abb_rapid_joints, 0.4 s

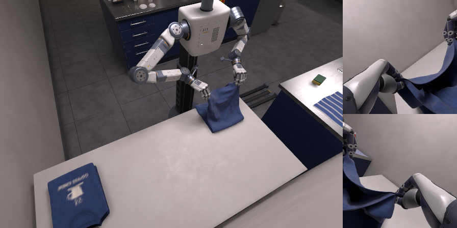R joints 48 62 -110 140 -49 -63 106, 374 -113 243, 52 31 -80, 76 27 59, 2, tips 15 34 126, 21 49 125, 3 51 126, -12 47 122, -28 49 110. L joints -25 46 -30 142 -35 -37 64, 365 127 245, 53 -26 -80, -78 21 -59, 0, tips 14 -38 125, 20 -52 126, 4 -50 125, -13 -47 122, -28 -49 109. Torso joints 862. Base. Camera 1020 -689 1183, -53 25 -81, 43 90 0
T_ROB_R: MoveAbsJ [48.4,62.3,-110.4,140.4,-48.6,-63.3,106.0], vmax, fine, tool0;
T_ROB_R: g_MoveTo 1.6;
T_ROB_R: Set_thumb [14.7,33.9,125.8];
T_ROB_R: Set_index [20.8,49.4,125.2];
T_ROB_R: Set_middle [3.0,51.4,125.9];
T_ROB_R: Set_ring [-12.4,46.8,122.0];
T_ROB_R: Set_little [-27.8,49.3,109.5];
T_ROB_L: MoveAbsJ [-25.5,45.8,-30.4,142.5,-34.9,-37.3,64.3], vmax, fine, tool0;
T_ROB_L: g_MoveTo 0.0;
T_ROB_L: Set_thumb [13.8,-38.4,125.3];
T_ROB_L: Set_index [20.0,-51.5,125.9];
T_ROB_L: Set_middle [3.5,-49.8,125.1];
T_ROB_L: Set_ring [-12.6,-46.6,122.1];
T_ROB_L: Set_little [-27.8,-48.7,109.5];
Set_torso [861.9];
Set_base [0.0,0.0,0.0];

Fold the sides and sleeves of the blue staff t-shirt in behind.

T_ROB_R: MoveAbsJ [63.1,62.4,-105.7,141.3,-20.5,-57.0,99.8], vmax, fine, tool0;
T_ROB_R: g_MoveTo 0.0;
T_ROB_R: Set_thumb [16.6,55.1,118.7];
T_ROB_R: Set_index [20.3,39.9,121.3];
T_ROB_R: Set_middle [3.9,46.6,123.3];
T_ROB_R: Set_ring [-12.4,47.6,122.1];
T_ROB_R: Set_little [-27.8,49.7,109.5];
T_ROB_L: MoveAbsJ [-3.0,50.5,-33.9,143.4,-5.7,-51.7,57.4], vmax, fine, tool0;
T_ROB_L: Set_thumb [16.9,-57.3,118.7];
T_ROB_L: Set_index [19.5,-40.3,122.0];
T_ROB_L: Set_middle [4.1,-46.5,123.2];
T_ROB_L: Set_ring [-12.6,-46.5,122.0];
T_ROB_L: Set_little [-27.6,-49.1,109.4];
Set_base [0.0,-0.1,0.0];
